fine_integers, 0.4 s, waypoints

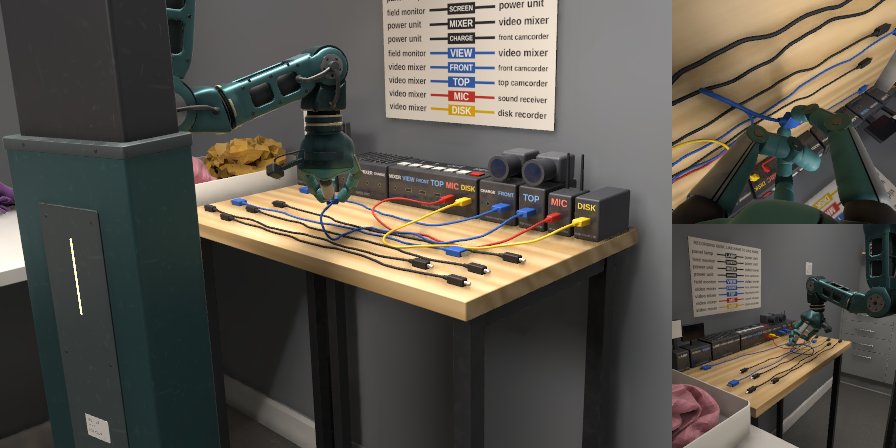R 316 -51 60, 50 29 -82, 72 39 58, 28, tips 0 29 106, 16 9 153, -16 9 153. Base. Camera -724 -786 355, 79 55 -26, 56 -83 -5
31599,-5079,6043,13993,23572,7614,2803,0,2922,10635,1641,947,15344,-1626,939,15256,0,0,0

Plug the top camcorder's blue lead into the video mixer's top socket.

38945,-11379,5920,18171,19331,6551,1321,0,2919,10604,635,373,14898,-740,426,14814,9,0,0
